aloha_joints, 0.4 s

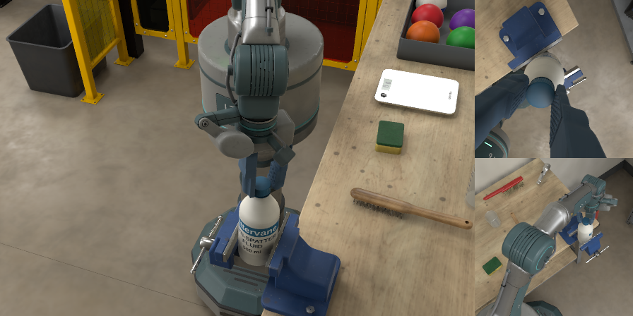R joints -20 36 84 -4 62 161, 612 192 263, 0 -7 -100, 65 -76 5, 34. Torso joints 330. Camera 1278 436 980, -68 -28 -67, -35 94 -3
[-0.345, 0.621, 1.463, -0.072, 1.077, 2.815, 0.37, 0.330]

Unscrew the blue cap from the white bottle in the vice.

[-0.365, 0.640, 1.432, -0.081, 1.094, 2.538, 0.00, 0.330]
